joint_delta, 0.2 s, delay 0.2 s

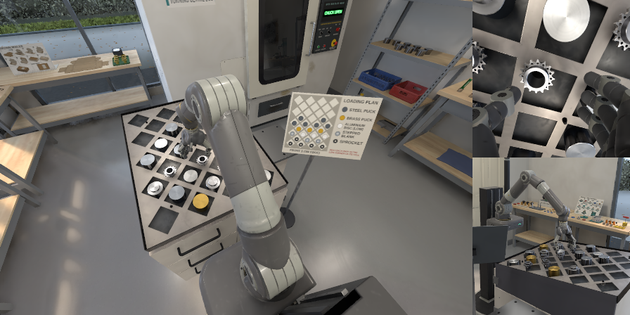R joints 0 37 2 91 -15 52 -71, 696 13 114, 13 0 -99, 50 86 7, 91, tips 0 -58 176, 30 56 178, 0 56 178, -30 56 178. Torso joints 828. Base. Head -27 48. Camera 10 121 798, 60 -31 -74, -45 -89 0

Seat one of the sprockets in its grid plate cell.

R519485501548509467494500t500500500i500501500m500499500r500500500 B500500500
